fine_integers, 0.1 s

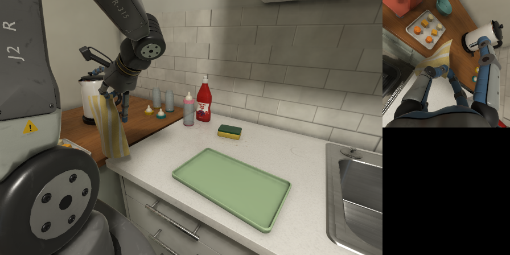R 298 254 235, 3 76 -65, 100 -4 0, 0, tips 0 -4 123, 75 0 122, 0 7 125, -83 0 119. Camera -10 -222 384, 76 49 -43, 55 -84 2
29797,25412,23456,-17508,-16852,-8035,0,0,-435,12318,7549,0,12193,0,719,12473,-8300,0,11883

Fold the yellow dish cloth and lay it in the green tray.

31827,24601,23547,-17854,-16593,-8178,8,0,1370,11048,7542,0,12202,0,-2062,10414,-8540,0,11681
